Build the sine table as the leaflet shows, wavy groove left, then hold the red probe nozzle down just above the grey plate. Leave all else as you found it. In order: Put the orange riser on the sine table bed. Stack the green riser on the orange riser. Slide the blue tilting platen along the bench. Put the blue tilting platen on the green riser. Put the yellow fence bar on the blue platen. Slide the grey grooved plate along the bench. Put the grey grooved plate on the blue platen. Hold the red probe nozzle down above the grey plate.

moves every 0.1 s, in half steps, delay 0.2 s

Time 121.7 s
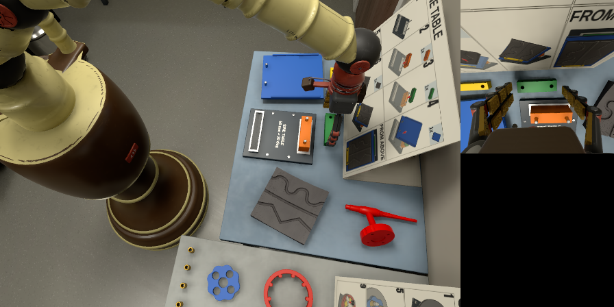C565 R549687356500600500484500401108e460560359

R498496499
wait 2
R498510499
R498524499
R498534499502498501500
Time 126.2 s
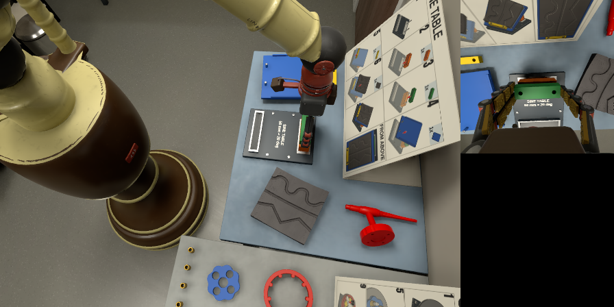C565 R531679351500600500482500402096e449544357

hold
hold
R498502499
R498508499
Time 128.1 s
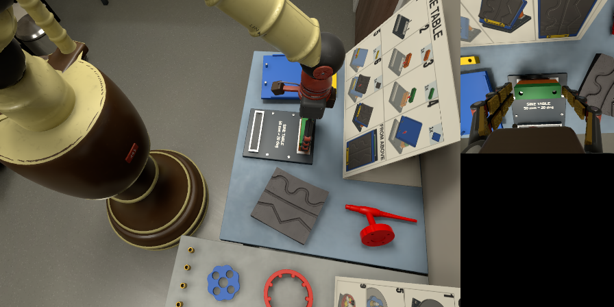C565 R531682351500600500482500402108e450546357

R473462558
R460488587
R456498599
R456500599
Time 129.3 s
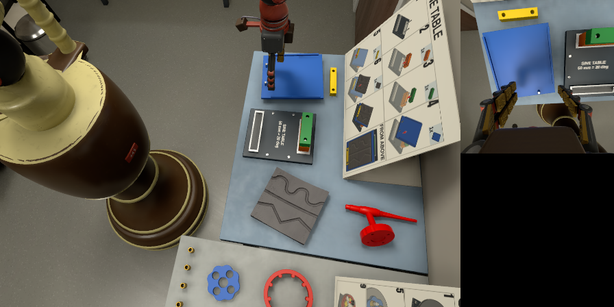C565 R511676398500600499481499402093e438534380

R492516512
hold
hold
R496496498
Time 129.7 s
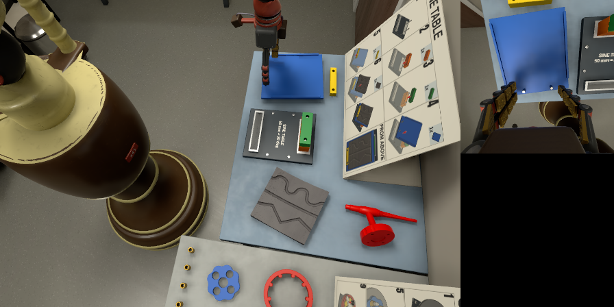C565 R509681405500600499481499402093e438536385

R496500498
R496510498
R496520498501500498500
R495526497
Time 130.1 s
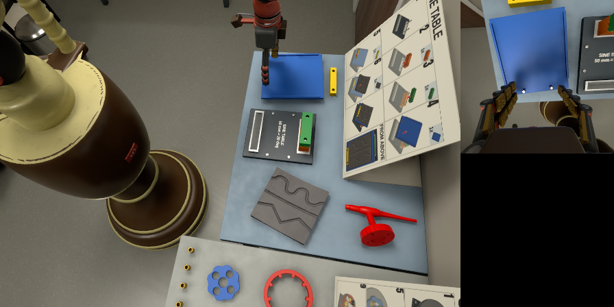C565 R509681405500600500481500402093e438536385

R495524497
R496512498
hold
hold
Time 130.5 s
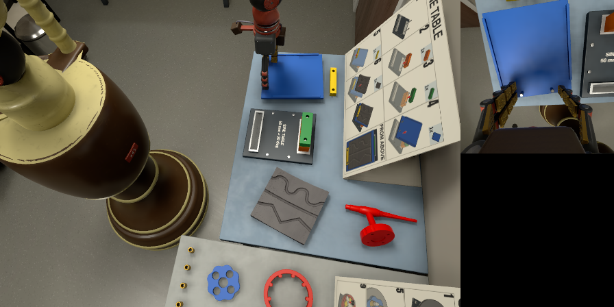C565 R508687404501600500481500402093e440539385

R496496500500502500474
hold
hold
hold
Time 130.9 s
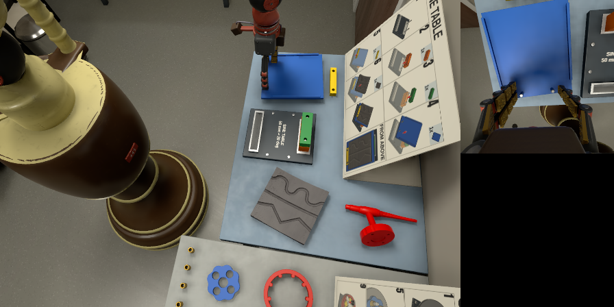C565 R508687405501600500480500402093e440539385

hold
hold
hold
hold
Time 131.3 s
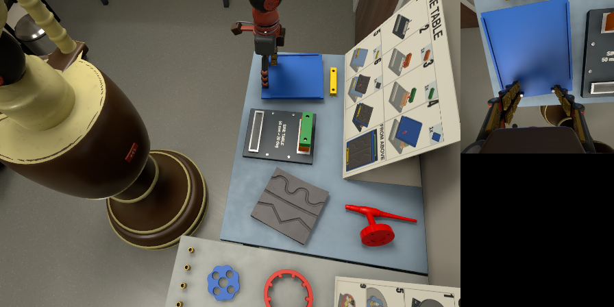C565 R508687405501600500480500402077e440539385

R492496498501496498500
R481496497501490498500
R468496497500482500500
R456496493500476500500
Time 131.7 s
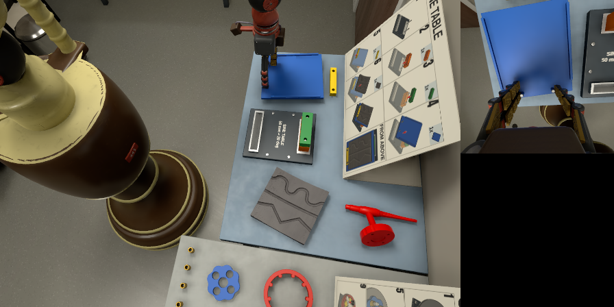C565 R508687405501600500481500402077e440539385

R453498491500470500500
R455498491500466500500
R461498489499464502500
R466498487499464502500
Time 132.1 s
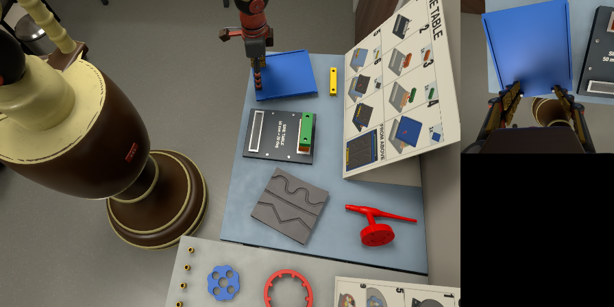C565 R500687403502600500500500400077e436536385

R469498486499464502500
R473498486500464500500
R476498485498464499500
R480498485498464499500
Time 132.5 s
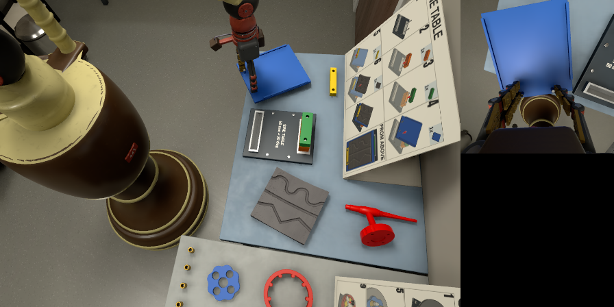C565 R494687402501600501522501403077e433534384

R482498486498464499500
R487498486498464499500
R488498487498466499500
R489498490498468499500
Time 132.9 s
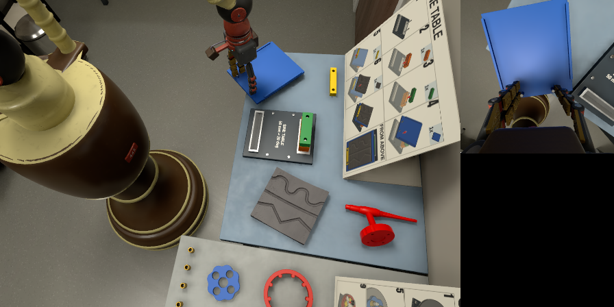C565 R490687399501600501549501413077e432532382

R491496491498474499500
R492496494498480499500
R496496495498486499500
hold
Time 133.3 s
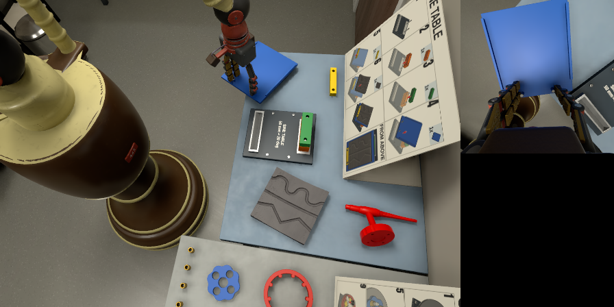C565 R489687397501600501566500425077e431531381

hold
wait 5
R500496500500500500515
hold
hold
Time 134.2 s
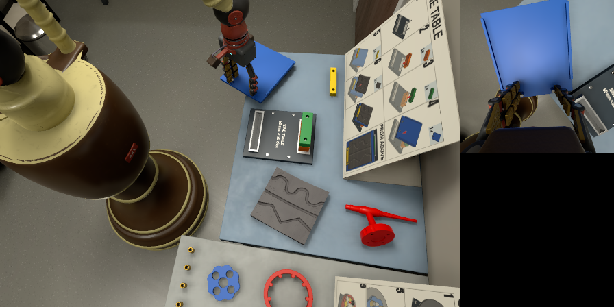C565 R489687397500600501570500428077e431531381

R498498499499500497500
R496498498
hold
hold
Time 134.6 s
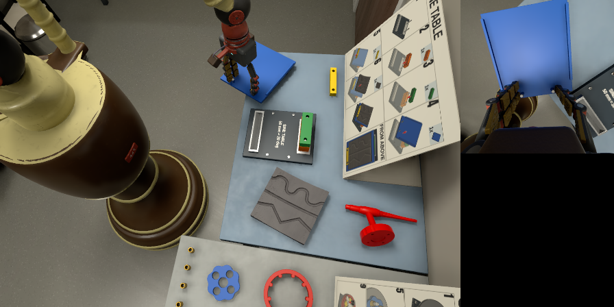C565 R489687397501600501570500428085e431531381

hold
R498486499
R498466499499500497500
R494452504493500492460
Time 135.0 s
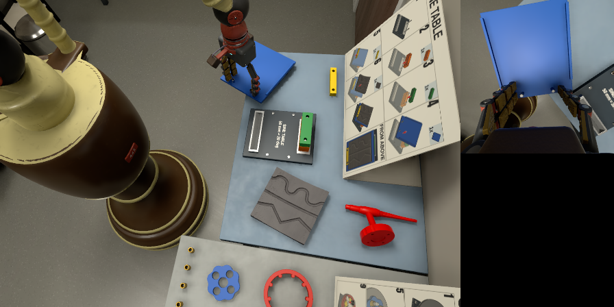C565 R489687397501600500570500428092e431531381

R487456512486498484460
R481468524480496478460
R479478536476496472500
R478484543474496471460
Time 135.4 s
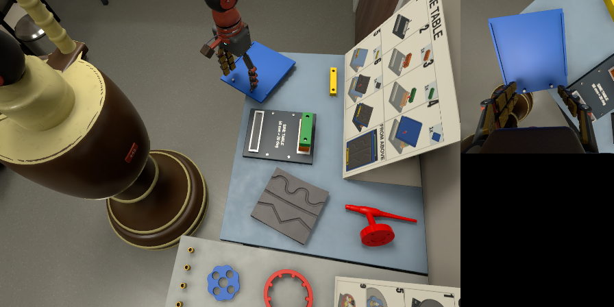C565 R488680398509599494570490429090e425526382

R478488543474498471460
R479492541474498471460
R479496541474498471466
R482498540475496469500
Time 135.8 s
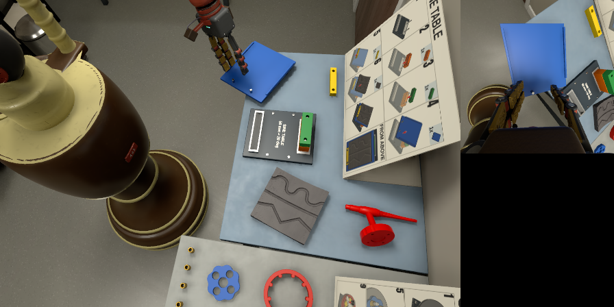C565 R484677406525595480568468434061e414526391

R484500541475496469500e480540562
R483506538474496471500
R483510538474498471500
R486514536474498471500
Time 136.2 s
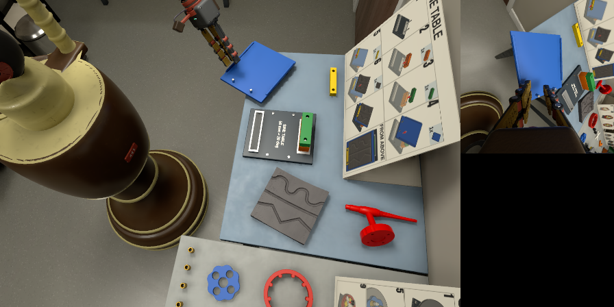C565 R480678415546581463559441445027e407532402

R487518534474498471500
R490522533473498473500
R493524532475498474500
R494524529479498476500
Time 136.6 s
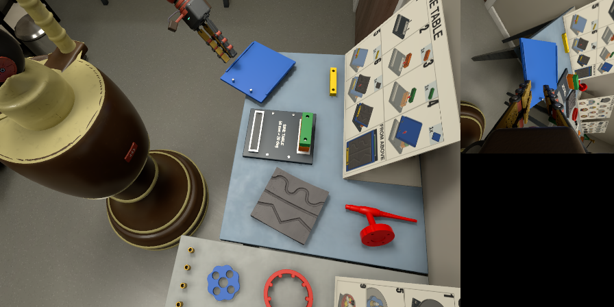C565 R478681422560562450546422458027e405544416

R494522524482498477500
R494516515488498485500
R495506506493498492500
R497498501
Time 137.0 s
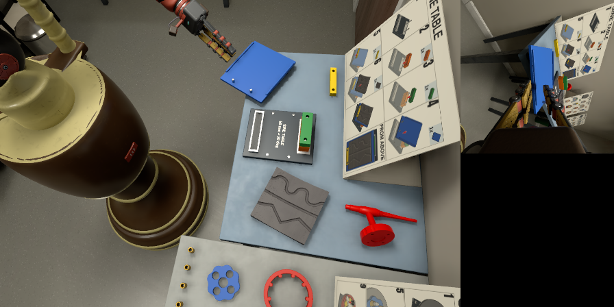C565 R478687428569544443533410471027e405560429

hold
hold
R499502497491500491500
R503508495483500480500
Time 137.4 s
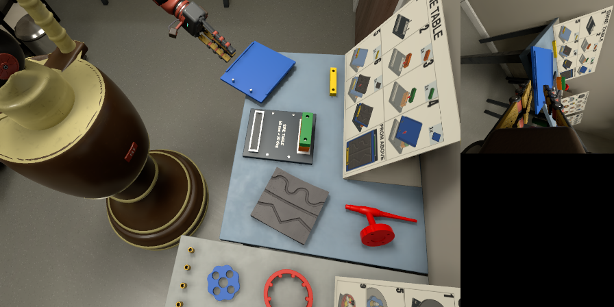C565 R477687429571542443531409473027e405563431

R502516492478498473500
R503514495475498469500
R502514492475498469500
R505512489477498470500
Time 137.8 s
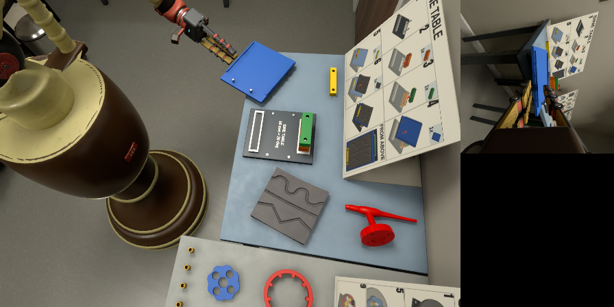C565 R478690428575526439519403483027e405573436

R515508479482498477500
R526504471488500485500
R535500466493500492500
R533498470
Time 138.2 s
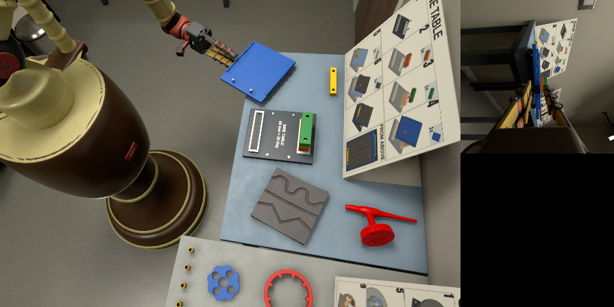C565 R481693425578503437502400498027e408590440

R521496481
hold
R498496499
R497496501500500500473
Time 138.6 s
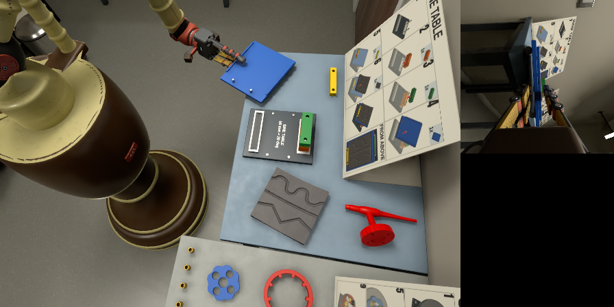C565 R487693421578500437500400500027e413593437

R498498499
hold
hold
hold
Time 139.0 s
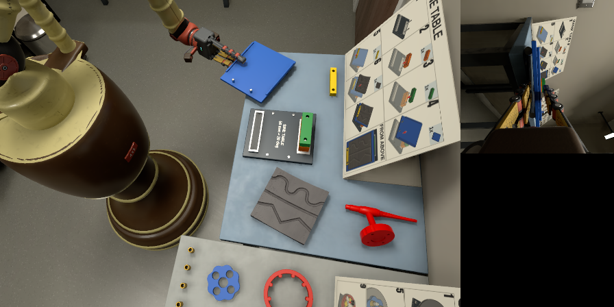C565 R487693421578500437500400500025e413593437

hold
hold
hold
R498494499
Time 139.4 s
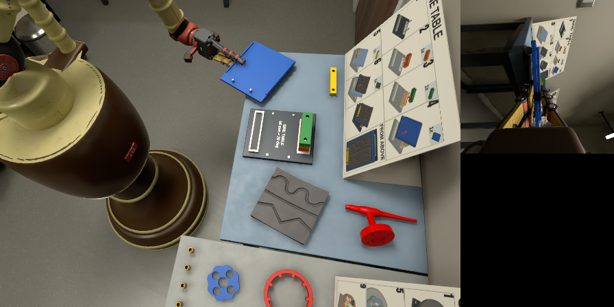C565 R487693421578500437500400499012e413593437

R498482499
R498466499
R497454501
R497454501
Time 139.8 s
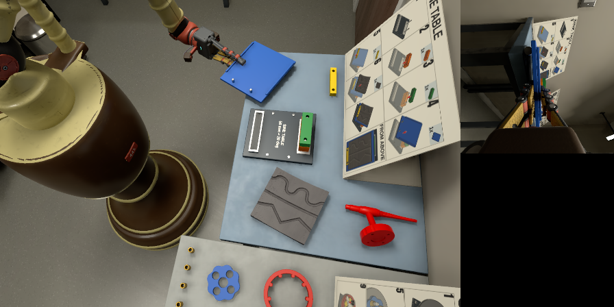C565 R487692421578502437502400499011e413592437

R497468501
hold
hold
hold
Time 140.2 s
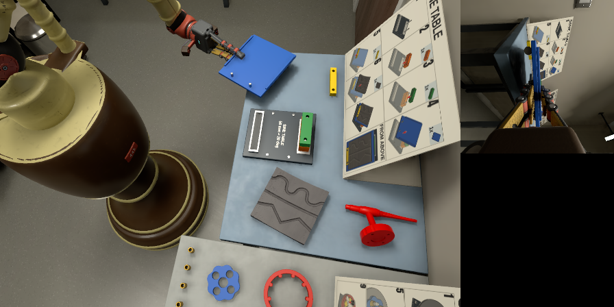C565 R486686421578502437502400499011e412585436

R498492499
R498492499498498495500
R499492497498500495500
R504486484499510493500
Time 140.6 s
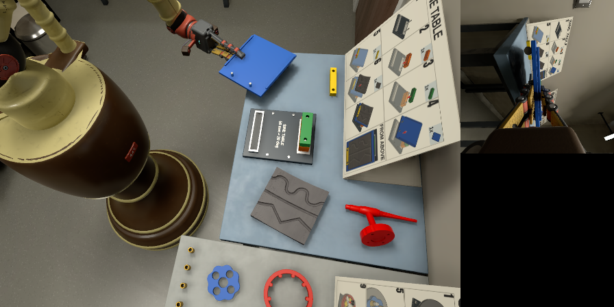C565 R487686421578501437501400499011e412586436

R512478468501520489500
R522470453504526488500
R526468444505530487500
R528466440505534487500
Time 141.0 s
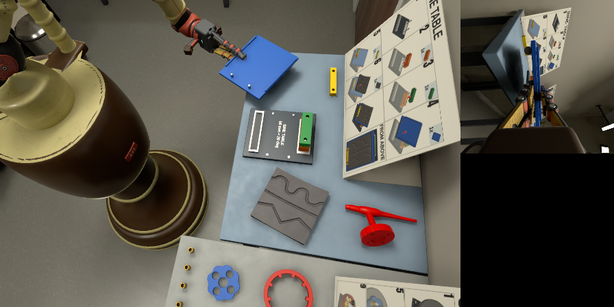C565 R489683417572499431497400498011e415586435

R527470438504536484500
R527472438503534486500
R527474438503534486500
R527474438505534487500
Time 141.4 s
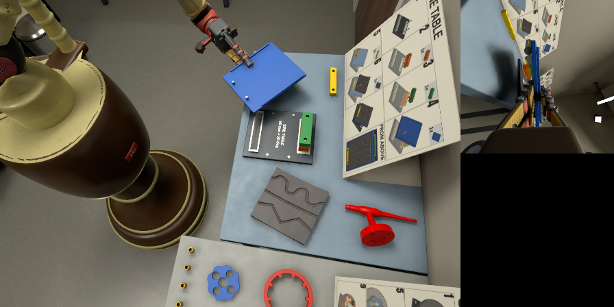C565 R495678405553498415488401495011e423586430

R529476439506534485500
R529480439505534487500
R531484439503534486500
R529486439503534486500
